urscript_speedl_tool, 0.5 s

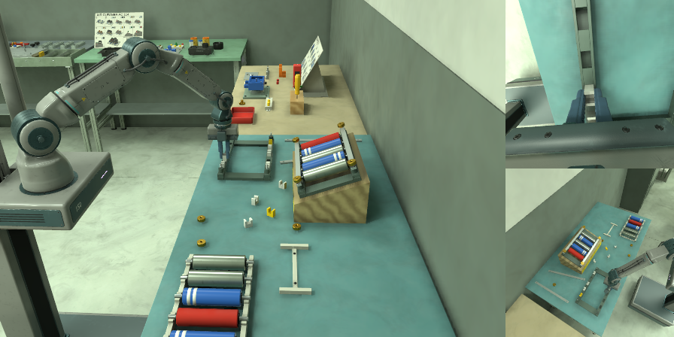R -130 738 1555, 0 100 0, 100 0 -8, 13. Base. Camera 1637, -1 46 89, 100 3 0

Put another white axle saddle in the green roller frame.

speedl(in_tool([0.001, -0.001, 0.009, 0.00, 0.00, 0.00]), a=5)
rq_move(238)
set_base([0.000, 0.000, 0.000])
